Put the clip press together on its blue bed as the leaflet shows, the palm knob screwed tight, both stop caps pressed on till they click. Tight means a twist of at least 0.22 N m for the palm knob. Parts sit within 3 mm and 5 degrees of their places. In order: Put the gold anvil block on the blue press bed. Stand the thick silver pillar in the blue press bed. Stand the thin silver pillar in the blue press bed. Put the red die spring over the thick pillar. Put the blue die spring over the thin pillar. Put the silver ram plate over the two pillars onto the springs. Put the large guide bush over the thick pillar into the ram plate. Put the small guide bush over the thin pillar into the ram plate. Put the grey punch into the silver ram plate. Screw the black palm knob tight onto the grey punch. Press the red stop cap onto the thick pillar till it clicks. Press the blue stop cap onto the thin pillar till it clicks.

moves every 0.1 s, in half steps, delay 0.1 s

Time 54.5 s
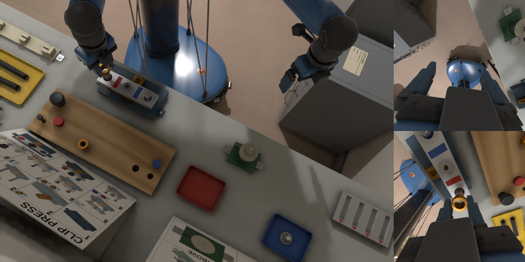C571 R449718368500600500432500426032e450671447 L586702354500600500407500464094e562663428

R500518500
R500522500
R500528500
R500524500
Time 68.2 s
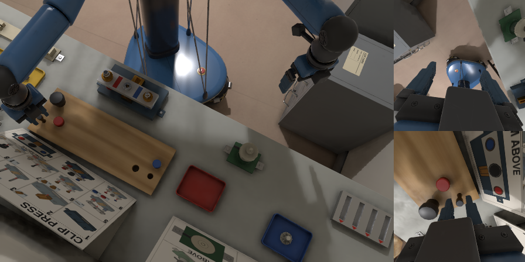C571 R401738337500600500432500426028e438670407 L586702354500600500407500464094e562663428

R500502500
hold
hold
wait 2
R500482500
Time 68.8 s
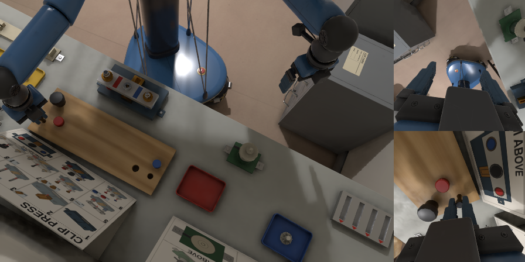C571 R401738337500600500432500426015e438670407 L586702354500600500407500464094e562663428

R502464502
R513456505
R525454509
R548456517
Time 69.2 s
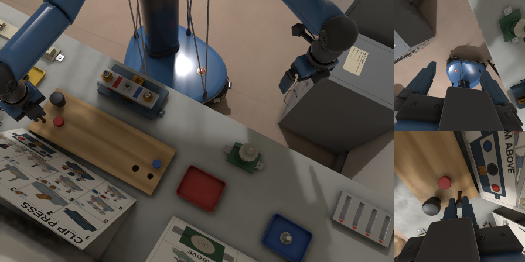C571 R402732338500600500432500426015e439670409 L586702354500600500407500464094e562663428

R571458525
R584462529
R590464533
R592468534
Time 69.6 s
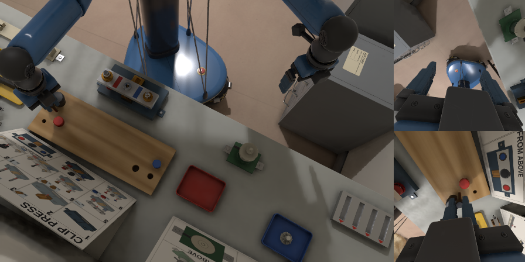C571 R416723343499600500432499426015e445672417 L586702354500600500407500464094e562663428

R592470532
R592474532
R592476532
R592480532
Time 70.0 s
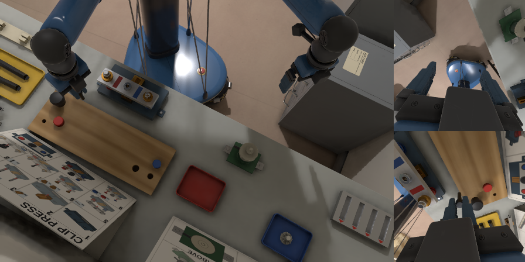C571 R436716350499600500432499426015e449673428 L586702354500600500407500464094e562663428

R592484532
R588492531
R577498528
R556502520
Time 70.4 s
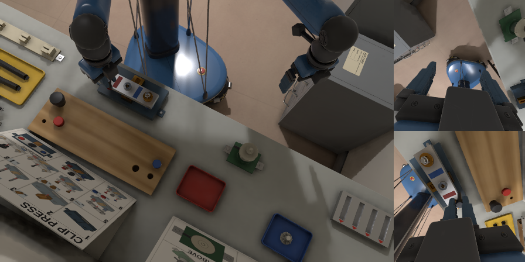C571 R456712357499600500432499426015e449673435 L586702354500600500407500464094e562663428

R535506510
R517506504
hold
hold
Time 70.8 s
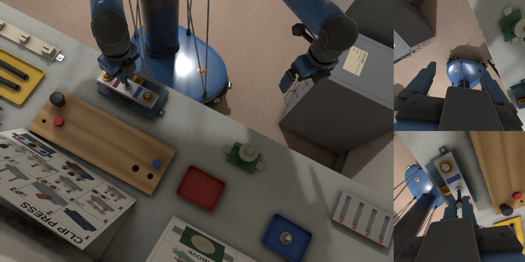C571 R465713360500600500432500426015e448673436 L586702354500600500407500464094e562663428

hold
R500506500
R500514500
R500516500
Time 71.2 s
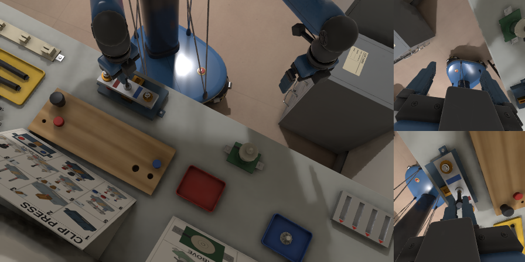C571 R465714360500600500432500426015e448673436 L586702354500600500407500464094e562663428

R500516500
R500524500
R500532500
R500534500
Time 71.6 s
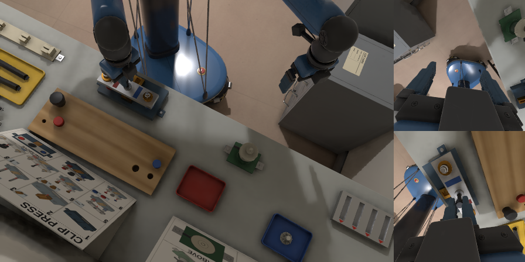C571 R465721360500600500432500426015e447672437 L586702354500600500407500464094e562663428

R500532500
R500524500
R500516500
hold
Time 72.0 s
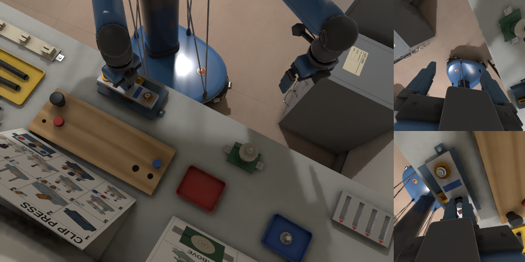C571 R465726360500600500432500426015e447672438 L586702354500600500407500464094e562663428

hold
R500500500500500500516
hold
hold
hold
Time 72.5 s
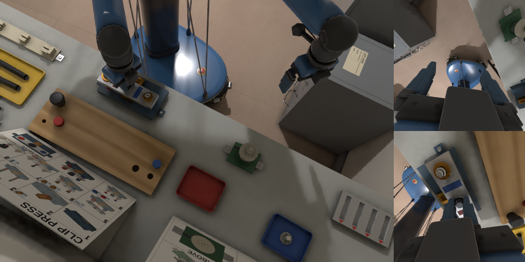C571 R465726360500600500432500426026e447672438 L586702354500600500407500464094e562663428

hold
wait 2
R498488500
R494476501
R478470498
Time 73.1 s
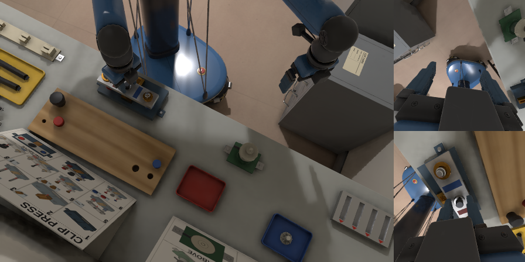C571 R465725360500600500432500426031e447672438 L586702354500600500407500464094e562663428

R455468495
R429474492
R408482488500502500524
R398494487
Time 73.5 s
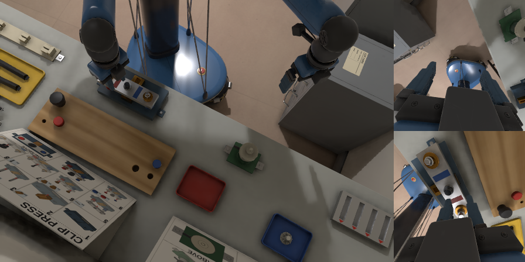C571 R455719359500600500432500426031e449672438 L586702354500600500407500464094e562663428

R394506487
R394518487
R394528487
R400538489
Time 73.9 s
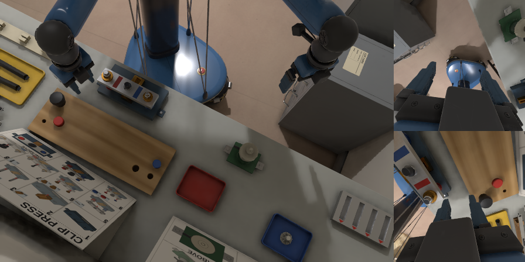C571 R432720356501600500432501427047e451673433 L586702354500600500407500464094e562663428

R410544490
R433544491
R459538494
R482522498
